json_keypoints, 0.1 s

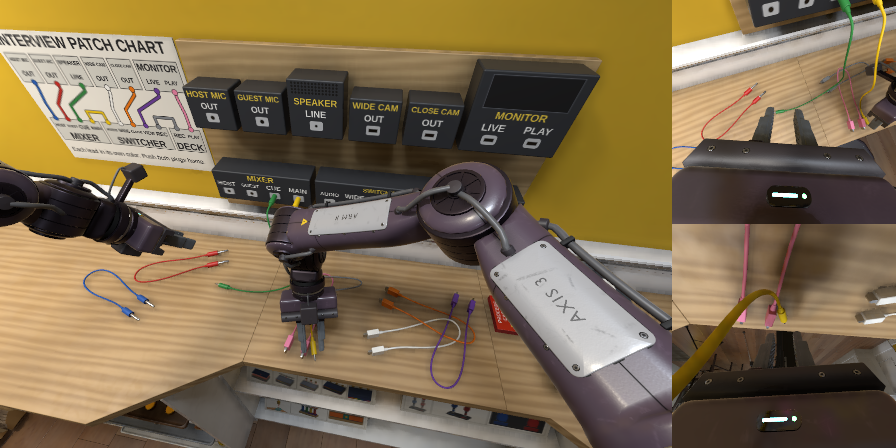R 402 37 51, -49 -3 -87, 5 -100 1, 26. L 550 294 226, 47 -33 -82, -57 -82 0, 28. Base. Head -2 44. Camera 138 0 660, 72 -3 -70, -4 -100 0
{"right": {"points": [460.2, 40.9, 155.5, 400.7, 59.9, 50.5, 403.1, 14.5, 50.7]}, "left": {"points": [493.6, 333.3, 324.8, 536.2, 274.4, 226.4, 563.6, 314.0, 226.4]}, "base": [0.0, 0.0, 0.000], "head": [-0.042, 0.768]}

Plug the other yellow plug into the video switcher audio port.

{"right": {"points": [452.2, 38.0, 154.9, 396.4, 57.5, 48.0, 399.1, 12.0, 48.1]}, "left": {"points": [493.4, 333.2, 324.9, 536.1, 274.3, 226.5, 563.5, 313.9, 226.4]}}
